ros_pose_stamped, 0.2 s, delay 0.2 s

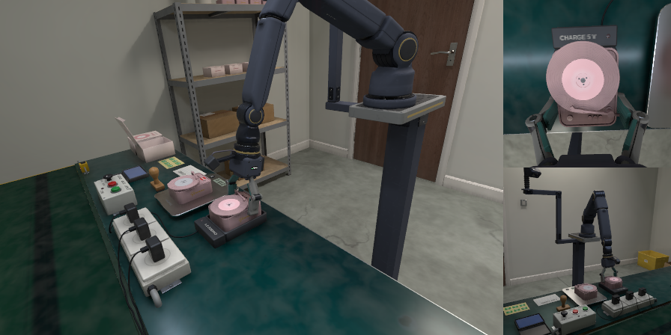R 555 -115 45, 22 -1 -98, 0 -100 1, 85. Camera 861 389 407, -52 -75 -41, -80 60 -8
pose: {position: {x: 0.5553, y: -0.1148, z: 0.0454}, orientation: {x: 0.994, y: 0.000, z: 0.111, w: 0.006}}
gripper: {position: 0.0847}

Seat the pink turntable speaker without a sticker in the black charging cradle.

pose: {position: {x: 0.5554, y: -0.1146, z: 0.0399}, orientation: {x: 0.994, y: 0.000, z: 0.111, w: 0.005}}
gripper: {position: 0.0740}
